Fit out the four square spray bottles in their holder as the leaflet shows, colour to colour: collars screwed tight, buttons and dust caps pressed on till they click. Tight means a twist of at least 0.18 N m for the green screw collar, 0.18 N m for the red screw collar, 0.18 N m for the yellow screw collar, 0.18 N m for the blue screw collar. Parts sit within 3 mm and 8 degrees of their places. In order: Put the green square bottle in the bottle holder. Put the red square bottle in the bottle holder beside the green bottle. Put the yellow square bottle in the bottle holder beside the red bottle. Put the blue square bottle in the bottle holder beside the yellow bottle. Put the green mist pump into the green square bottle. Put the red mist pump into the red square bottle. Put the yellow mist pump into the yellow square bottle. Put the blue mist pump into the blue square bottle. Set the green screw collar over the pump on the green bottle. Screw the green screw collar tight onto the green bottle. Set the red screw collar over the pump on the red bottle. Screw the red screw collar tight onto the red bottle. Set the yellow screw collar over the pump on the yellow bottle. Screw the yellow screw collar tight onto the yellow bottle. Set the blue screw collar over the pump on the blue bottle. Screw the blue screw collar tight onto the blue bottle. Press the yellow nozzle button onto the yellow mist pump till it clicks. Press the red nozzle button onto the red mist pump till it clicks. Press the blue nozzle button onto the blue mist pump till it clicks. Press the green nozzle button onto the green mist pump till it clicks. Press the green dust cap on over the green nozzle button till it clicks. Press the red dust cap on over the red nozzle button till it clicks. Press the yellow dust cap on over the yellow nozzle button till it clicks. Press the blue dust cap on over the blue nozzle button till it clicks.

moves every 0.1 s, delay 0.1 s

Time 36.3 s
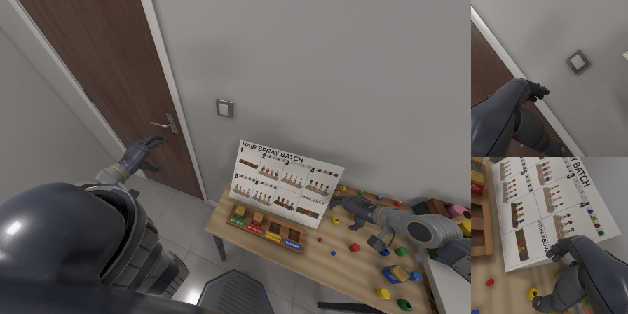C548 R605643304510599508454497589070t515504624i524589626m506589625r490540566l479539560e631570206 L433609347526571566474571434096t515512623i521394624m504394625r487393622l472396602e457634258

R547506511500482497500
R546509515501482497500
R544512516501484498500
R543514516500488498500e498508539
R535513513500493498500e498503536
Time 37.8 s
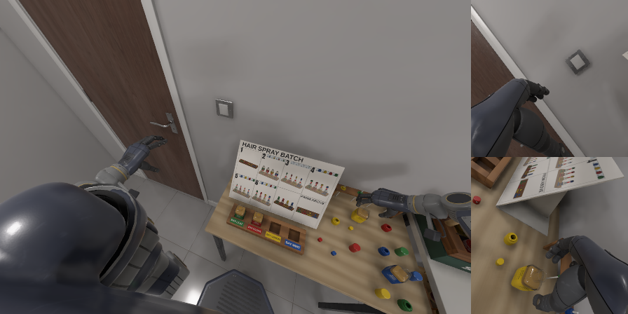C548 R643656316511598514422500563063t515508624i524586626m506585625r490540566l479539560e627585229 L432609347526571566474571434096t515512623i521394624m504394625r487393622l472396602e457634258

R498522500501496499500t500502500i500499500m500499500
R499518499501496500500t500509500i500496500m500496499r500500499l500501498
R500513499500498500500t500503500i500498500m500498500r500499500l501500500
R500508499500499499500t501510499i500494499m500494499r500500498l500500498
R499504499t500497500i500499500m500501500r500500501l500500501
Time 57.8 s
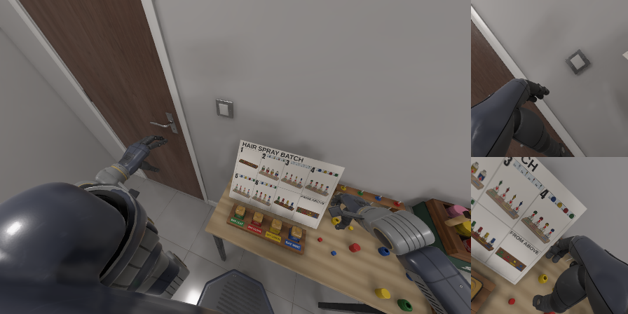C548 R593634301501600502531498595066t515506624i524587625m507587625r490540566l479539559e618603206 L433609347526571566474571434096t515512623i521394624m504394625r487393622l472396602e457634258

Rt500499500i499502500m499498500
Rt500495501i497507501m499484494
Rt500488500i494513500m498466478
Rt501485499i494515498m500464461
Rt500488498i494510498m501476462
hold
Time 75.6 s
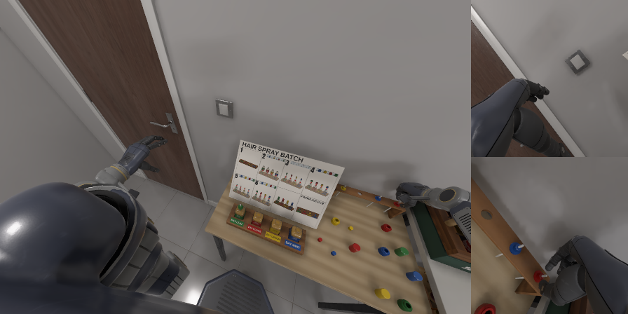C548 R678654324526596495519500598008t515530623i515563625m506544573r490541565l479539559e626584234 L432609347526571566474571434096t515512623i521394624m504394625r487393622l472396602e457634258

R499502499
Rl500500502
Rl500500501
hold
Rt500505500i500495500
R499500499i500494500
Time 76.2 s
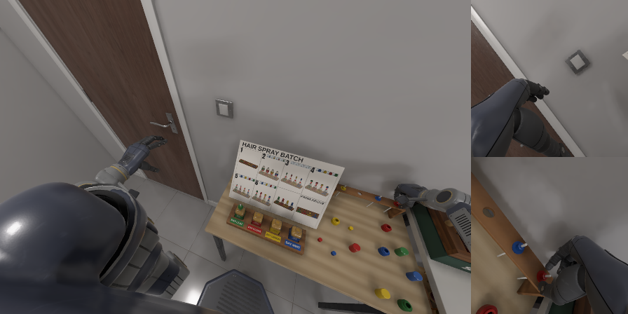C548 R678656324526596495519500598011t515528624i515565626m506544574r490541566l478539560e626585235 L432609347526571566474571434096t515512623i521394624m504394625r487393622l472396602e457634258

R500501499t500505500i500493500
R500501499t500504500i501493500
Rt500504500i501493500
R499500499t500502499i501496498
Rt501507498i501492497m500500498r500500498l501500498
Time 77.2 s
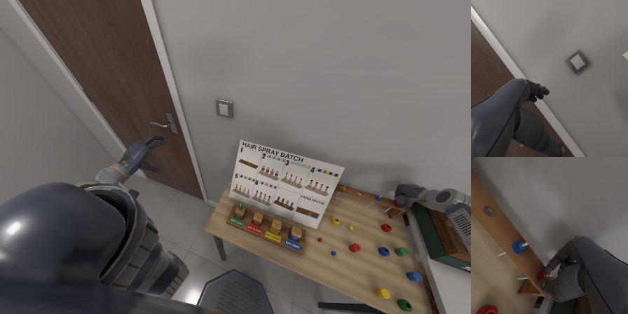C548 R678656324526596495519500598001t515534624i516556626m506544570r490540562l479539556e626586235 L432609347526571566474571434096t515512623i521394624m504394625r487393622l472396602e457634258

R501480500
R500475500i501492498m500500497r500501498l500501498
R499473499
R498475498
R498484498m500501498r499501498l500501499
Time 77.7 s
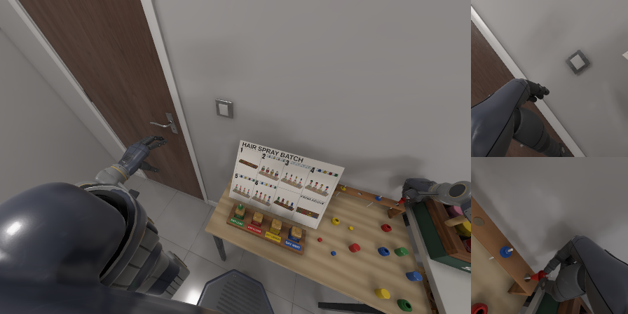C548 R679645324526596495519500598001t515534624i516556626m506544566r490541559l479540553e628580233 L432609347526571566474571434096t515512623i521394624m504394625r487393622l472396602e457634258

hold
hold
hold
R498491500
R498482499
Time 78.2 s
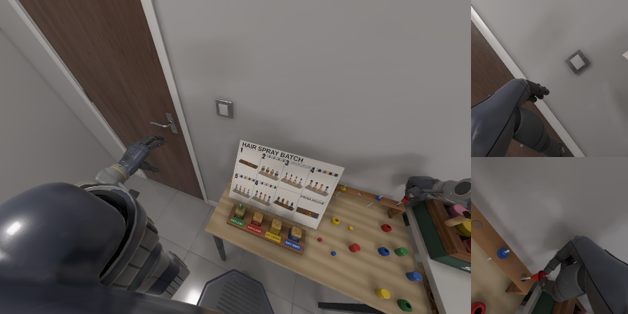C548 R678642324526596495519500598002t515534624i516556626m506545565r490542557l478541553e629578232 L432609347526571566474571434096t515512623i521394624m504394625r487393622l472396602e457634258

R497479498e504487497
R494481498
R485484498
R474487498
R462489497
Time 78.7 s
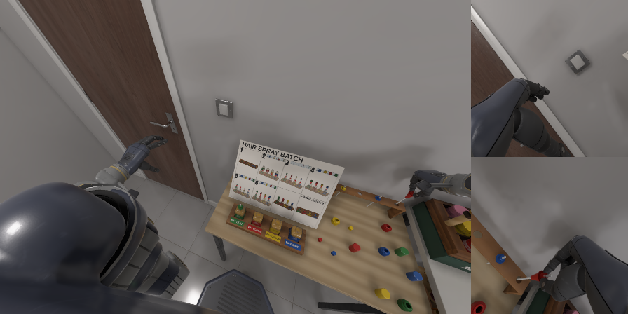C548 R674632324526596495519500598002t515534624i516556626m506545564r490542557l478541553e631573228 L432609347526571566474571434096t515512623i521394624m504394625r487393622l472396602e457634258

R454490496500499500500e503488485
R449492496500498501500e502490488
R447494497500498501500e501494492
R447496497500498501500e501494496
R448496496500498501500
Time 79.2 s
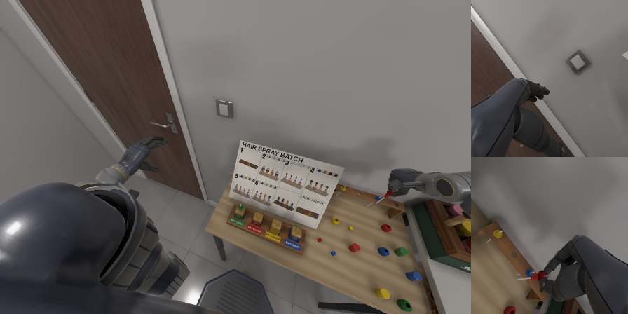C548 R648629322526597496517499599002t515534624i516556626m506545564r490542557l478541552e632568221 L432609347526571566474571434096t515512623i521394624m504394625r487393622l472396602e458634258

R449496494499498500500
R450495493499498500500
R450496493500498501500e500499505
R450496495500498501500
R450497497500497501500
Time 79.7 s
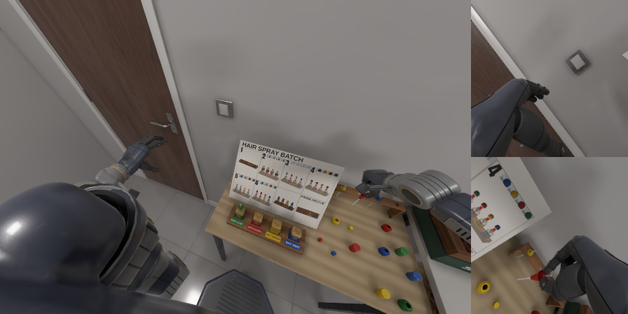C548 R620626319525597497513500599002t515534624i516556626m506545564r490542557l478541552e632567221 L432609347526571566474571434096t515512623i521394624m504394625r487393622l472396602e457634258

R450498498
R449499497500498500500e497503524
R447499496500498500500e495502529
R447498495499498500500e493503533
R448498494499498501500e491504534
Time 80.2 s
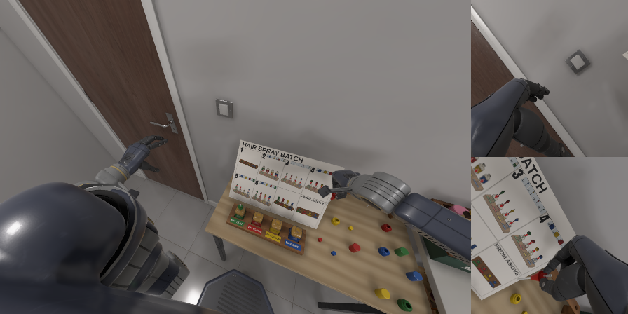C548 R592626317525597498509499600002t515534624i516556626m506545564r490542557l478541552e631569232 L432609347526571566474571434096t515512623i521394624m504394625r487393622l472396602e457634258

R448499493500497501500
R449501493
R451501494500498500500
R452500495500498500500e477505541
R450499496500498500500e473503543
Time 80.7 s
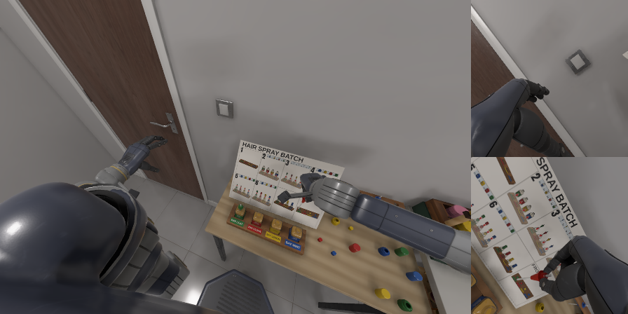C548 R564626314524597499505500600002t515534624i516556626m506545564r490542557l478541552e623573252 L432609347526571566474571434096t515512623i521394624m504394625r487393622l472396602e458634258

R449499496500497500500e468506542
R449500495e464506540
R452501495500499501500
R457503495500499501500t502508498
R465506495500499500500
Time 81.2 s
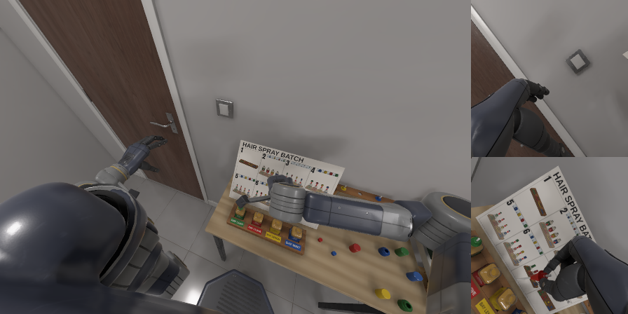C548 R537626312524597500501500600002t515534624i516556626m506545564r490542557l478541552e605576273 L433609347526571566474571434096t515512623i521394624m504394625r487393622l472396602e458634258

R478508496
R489509498
R496506498
hold
hold
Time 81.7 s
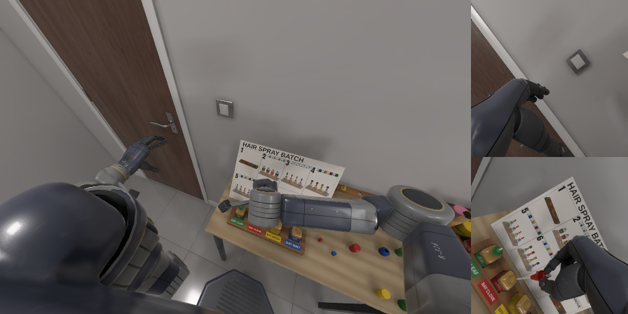C548 R529630311524597500501500600002t516534624i516556626m506545564r490542557l478541552e595580280 L433609347526571566474571434096t515512623i521394624m504394625r487393622l472396602e458634258

hold
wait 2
R501499499
R502499499
hold
R501500498
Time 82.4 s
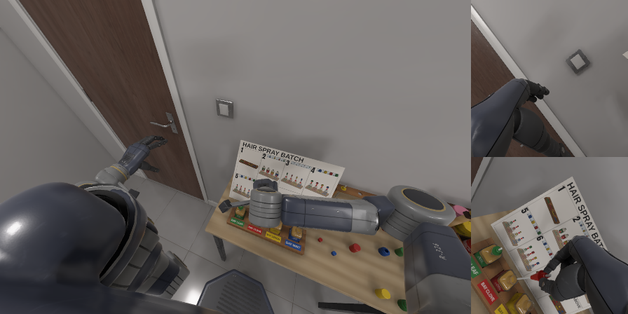C548 R529630311524597500501500600002t516534624i516556626m506545564r490542557l478541552e595580279 L433609347526571566474571434096t515512623i521394624m504394625r487393622l472396602e458634258

hold
hold
R500508498501500499500e498500501
R500517498502500497500e495503502
R500523498e495508500
R500525498e498509498
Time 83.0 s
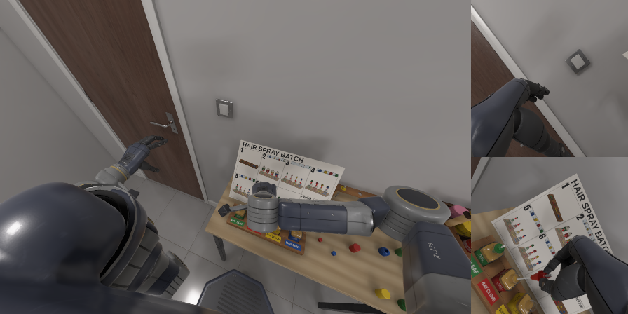C548 R529635311527596502500498600002t516534624i516556626m506545564r490542557l478541552e594581280 L433609347526571566474571434096t515512623i521394624m504394625r487393622l472396602e458634258

R501525498
R501525498
R500522499
R499518499
R499514499
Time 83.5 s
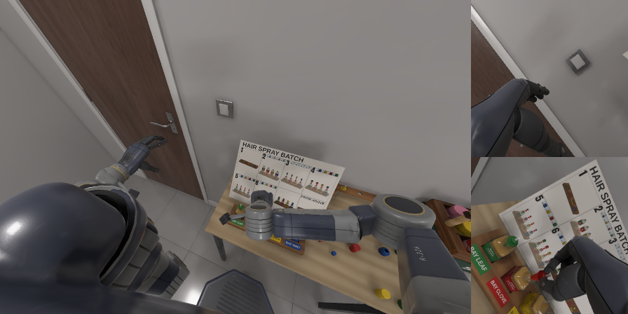C548 R529648311527596502501498600002t516534624i516556626m506545564r490542557l478541552e593586278 L433609347526571566474571434096t515512623i521394624m504394625r487393622l472396602e458634258

R500511499
R500507499
R501504500
hold
hold
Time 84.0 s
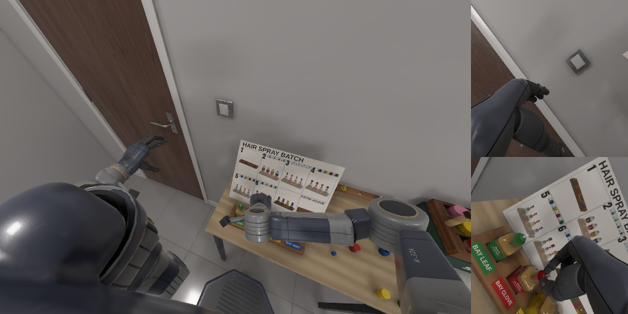C548 R529653311527596502500498600002t516534624i516556626m506545564r490542557l478541552e592589277 L433609347526571566474571434096t515512623i521394624m504394625r487393622l472396602e458634258

hold
Rt500504499i501496499
Rt500501500i500499500
Rt500498500i500501500
R500498499t500497500i499503500
R500491499t500496500i499504500e500493503
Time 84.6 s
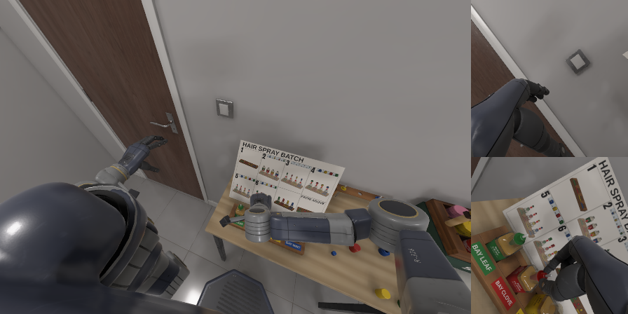C548 R529653311527596502500498600004t516532625i516557626m506545564r490542557l478541552e592589277 L433609347526571566474571434096t515512623i521394624m504394625r487393622l472396602e458634258

R502484499t500493499i499510499m500500502r500500502l500500502
R508481502t500495500m500499505
R516482504t500498500m500500504r500499506l501498503
R529482506501501501500m500499506l501498503
R541484506501502502500m500499504r500501503l500500503e537483479
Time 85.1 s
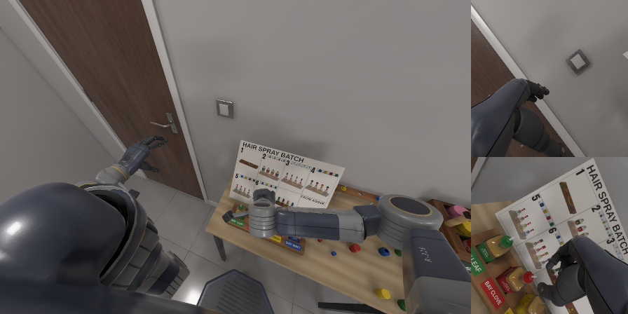C548 R532646313527596502501498600015t515526624i515567625m506544569r490541560l478540555e596585277 L433609347526571566474571434096t515512623i521394624m504394625r487393622l472396602e458634258

R549486505500503503500m500499504r500500502l500500503e543482470
R552488502500503504500m500500502r500500502e543485461
R553489497500503504500r500499502e541485455
R553489493500504504500e537484451
R551488492500504504500m500500501l501500501e530485450
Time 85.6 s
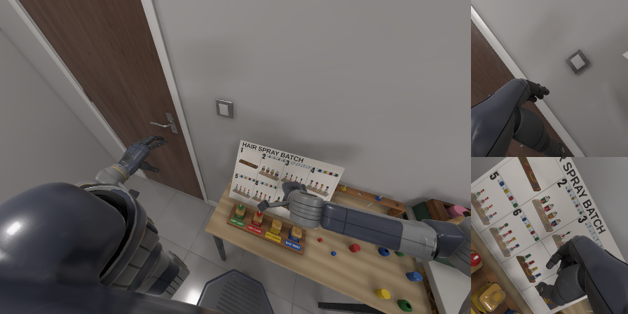C548 R557638315521598501506498600014t515526625i515568625m506543573r490541565l478539559e618576259 L432609347526571566474571434096t515512623i521394624m504394625r487393622l472396602e458634258

R549487493501503504500e525483449
R549488494501503504500e519482451
R550490497500503503500e514483455
R551492502500504503500e509485462
R550494507500504504500e505485472
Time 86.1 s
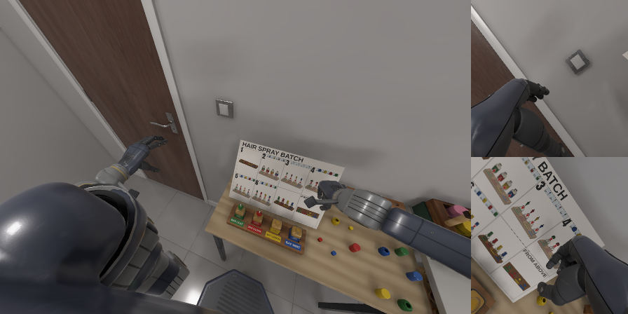C548 R585632313514599501512498599014t515526625i515568625m507543574r490541566l479539560e631567232 L432609347526571566474571434096t515512623i521394624m504394625r487393622l472396602e457634258

R549498514500503504500
R547502520501503504500
R543507526501504503500
R539510531500504503500e498504518
R536513534500503504500e496507526
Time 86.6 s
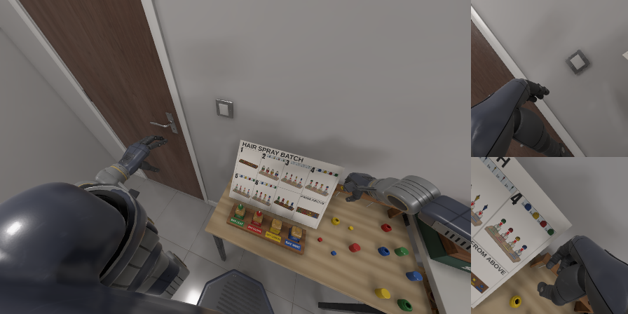C548 R611632322507600500519499598014t515526625i515568625m507543574r490541566l479539560e632563225 L432609347526571566474571434096t515512623i521394624m504394625r487393622l472396602e457634258

R533516535501503503500e494513528
R528519531501502502500e493516527
R522522525501502501500e492517525
R513521517
R504518509500500500500
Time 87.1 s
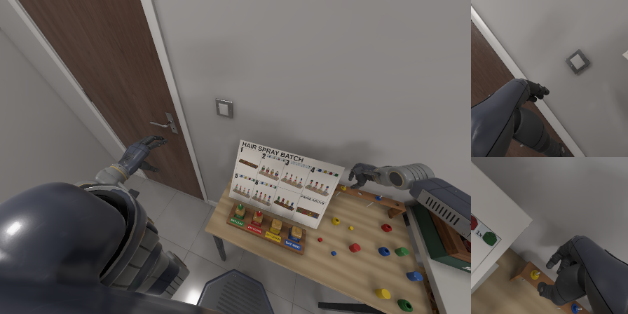C548 R628642340501600500524500597014t515526625i515568625m507543574r490541566l479539560e629569238 L432609347526571566474571434096t515512623i521394624m504394625r487393622l472396602e457634258

R500511503500500500500
hold
hold
hold
hold
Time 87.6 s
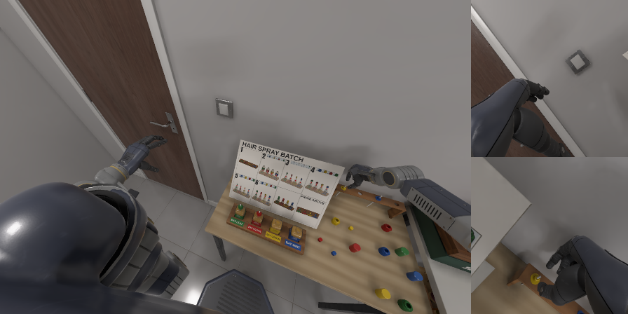C548 R630647342500600500524500597014t515526625i515568625m507543574r490541566l479539560e628573242 L432609347526571566474571434096t515512623i521394624m504394625r487393622l472396602e457634258

hold
R498499500
hold
hold
hold
R500506498t500503499i501497499
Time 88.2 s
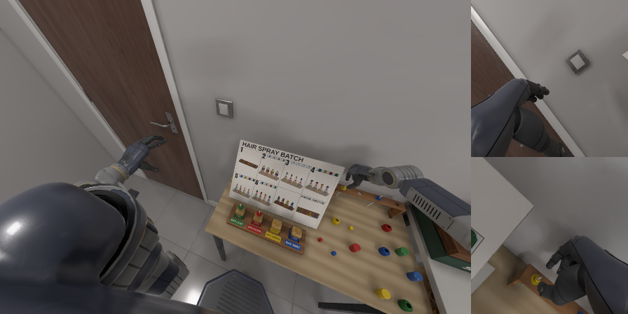C548 R629647343501600500524500597014t515526625i515568625m507543574r490541566l479539560e628573242 L432609347526571566474571434096t515512623i521394624m504394625r487393622l472396602e457634258

R500514498t500507498i501493498m500500498r500500498l500500498
R500516499t500502500i500499500m500501500r500499500l500499500
R500514499t500504500i500497500m500500499r500500499l500500499
R500510499t500503500i500497500m500500497r500500497l500500497
R499506500500499500500t499498501i499501501m500500501r500500501l500500501
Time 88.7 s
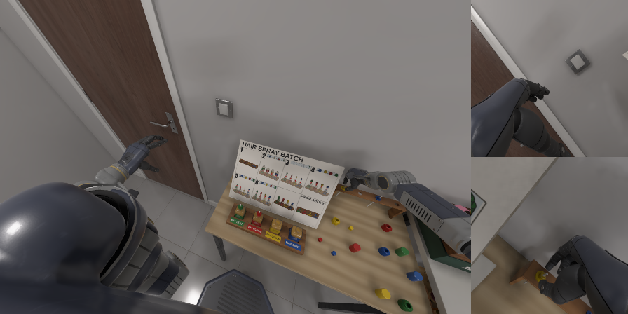C548 R630654342500600500524500597007t516531624i516564625m507543573r490540565l479539559e626577242 L432609347526571566474571434096t515512623i521394624m504394625r487393622l472396602e457634258

hold
Rr500500502l500500502
Rt500498500r500500501
hold
R500500499t500506500i501494500
R499500499
R498501500t500506500i501493500
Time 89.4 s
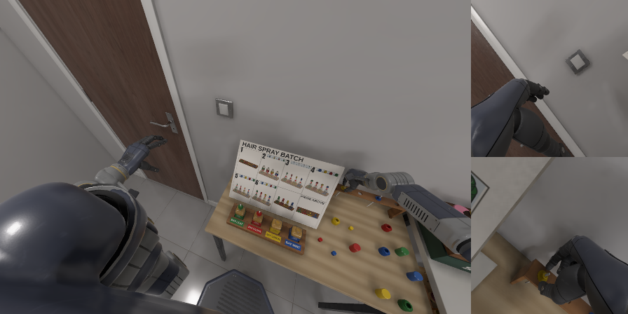C548 R630655343500600500523500597009t515529625i515564626m507544574r490540566l478539560e626578243 L432609347526571566474571434096t515512623i521394624m504394625r487393622l472396602e457634258

Rt500506500i500493500
R499501500t500505500i500493500
Rt501504498i501495498r500500499
Rt501508496i501492496m500500497r500500497l501501498
hold
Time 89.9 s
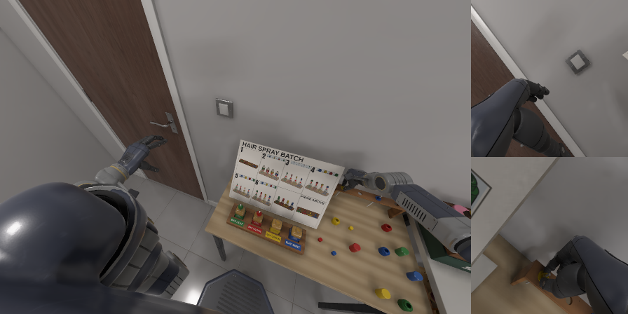C548 R630656343500600500523500597001t515535625i516558627m507544574r490540566l478539559e626579243 L432609347526571566474571434096t515512623i521394624m504394625r487393622l472396602e457634258

Rt501510497i502491497m500500497r500500497l501501497
Rt501510498m500500497r500500497
R499494499
R499488499m500500497r500500497l500500498e502491501
R500480500e503486500
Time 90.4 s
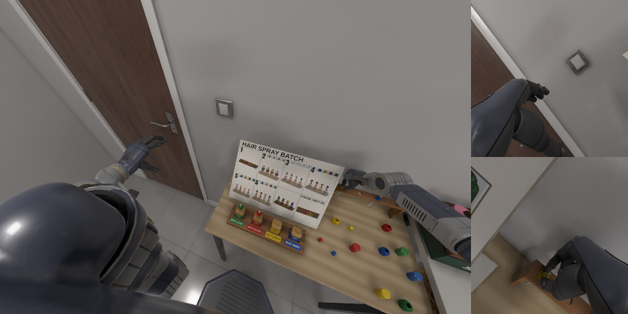C548 R629655343500600500523500597000t515536624i517558626m507544569r490540562l479540556e626578243 L432609347526571566474571434096t515512623i521394624m504394625r487393622l472396602e457634258

R501475500i501490497m500500497r500501498l500500498
R501474499
R500476498m500500497r500501498l500501498
R500485498
hold
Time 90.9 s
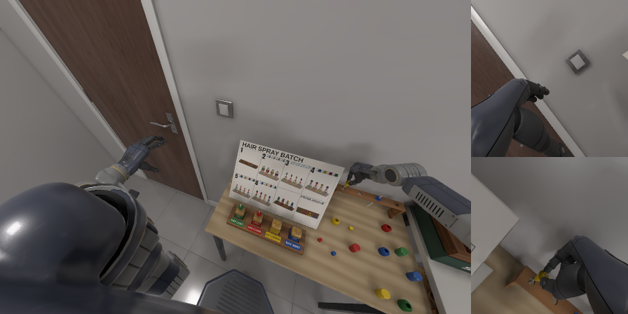C548 R630644343501600500523500597000t515536625i516558626m507544566r490541559l478541553e628572242 L432609347526571566474571434096t515512623i521394624m504394625r487393622l472396602e457634258

Rm500501500r500502499
hold
R499498499
R500491499
R501483499
R499480498e502488500
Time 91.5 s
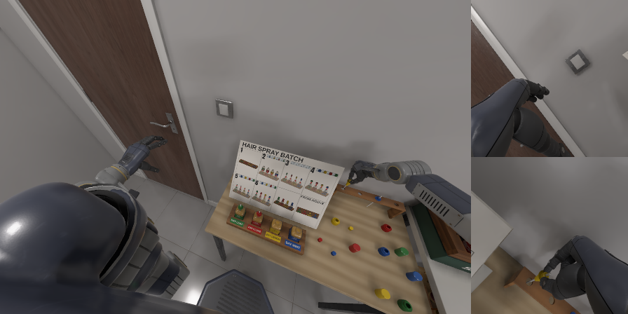C548 R630641343500600500524500597001t515536625i516558626m507545565r490543557l478541552e628571241 L432609347526571566474571434096t515512623i521394624m504394625r487393622l472396602e457634258

R496481496e502486499
R491484489 Le499500500
R484489481
R476492473500499500500e506489480
R469492469
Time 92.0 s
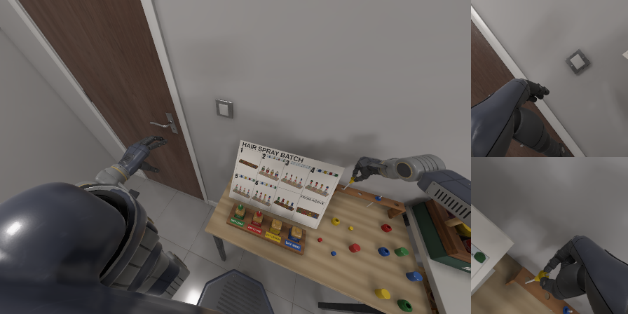C548 R627632339501600500523500597001t515536625i516558626m507545565r490543557l478541552e630565236 L432609347526571566474571434096t515512623i521394624m504394625r487393622l472396602e457634257

R465493467500498500500
R463494466499497500500
R462495466e502493481
R460495467499498500500e502494485
R458495469500498500500e501499490
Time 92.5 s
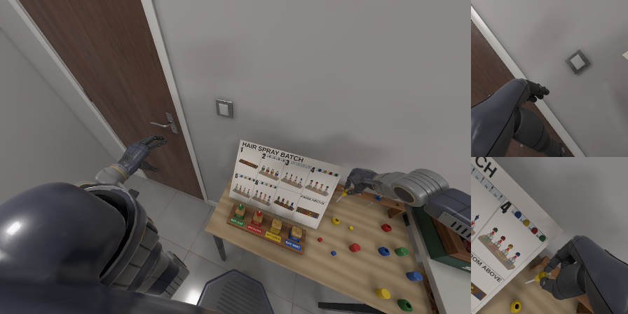C548 R608629321501600500520500598001t515536625i516558626m507545565r490543557l478541552e633560224 L432609347526571566474571434096t515512623i521394624m504394625r487393622l472396602e457634258

R457496470500498500500e500503494 Le499500500
R457499470499497500500t502509498e500506497
R457500471499497500500e500507502
R456499474500498500500e499508511
R455497478500498500500
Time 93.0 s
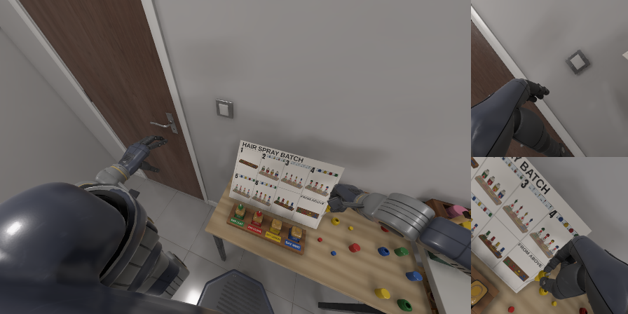C548 R585628305502600500516500599001t515536625i516558626m507545565r490543557l478541552e633562221 L432609347526571566474571434096t515512623i521394624m504394625r487393622l472396602e457634258

R454497483499498500500
R454498488499497500500
R453500496e486514553
R454500505500498499500e480513560
R461502511e477512553
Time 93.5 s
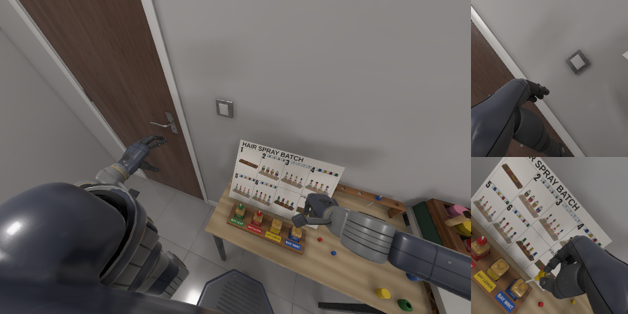C548 R560626297501600500512500599001t515536625i516558626m507545565r490543557l478541552e629569240 L433609347526571566474571434096t515512623i521394624m504394625r487393622l472396602e457634258

R471505514e479510539
R483508511e487507522
R493509506
R499505502
hold
